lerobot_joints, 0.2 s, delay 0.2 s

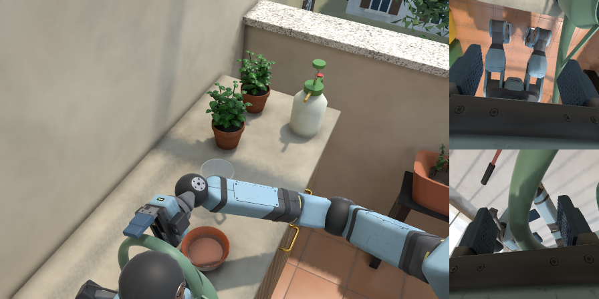R joints 50 33 -40 92 128 -53 -129, 657 -122 302, 7 100 1, -39 3 -92, 76. L joints 90 18 -68 102 -85 112 -96, 510 33 366, 0 0 -100, 0 -100 0, 94. Torso joints 305. Camera 345 221 986, 30 -67 -68, -90 -44 5
{"right_j1.pos": 49.7, "right_j2.pos": 33.2, "right_j3.pos": -39.7, "right_j4.pos": 91.6, "right_j5.pos": 127.9, "right_j6.pos": -53.2, "right_j7.pos": -129.2, "right_grip.pos": 80, "left_j1.pos": 90.2, "left_j2.pos": 18.5, "left_j3.pos": -67.9, "left_j4.pos": 101.9, "left_j5.pos": -85.1, "left_j6.pos": 111.7, "left_j7.pos": -95.6, "left_grip.pos": 100, "t1.pos": 305.2}

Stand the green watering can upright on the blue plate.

{"right_j1.pos": 48.4, "right_j2.pos": 36.2, "right_j3.pos": -37.5, "right_j4.pos": 91.8, "right_j5.pos": 130.5, "right_j6.pos": -55.8, "right_j7.pos": -130.6, "right_grip.pos": 80, "left_j1.pos": 90.2, "left_j2.pos": 18.4, "left_j3.pos": -67.8, "left_j4.pos": 101.9, "left_j5.pos": -85.0, "left_j6.pos": 111.7, "left_j7.pos": -95.5, "left_grip.pos": 100, "t1.pos": 304.5}
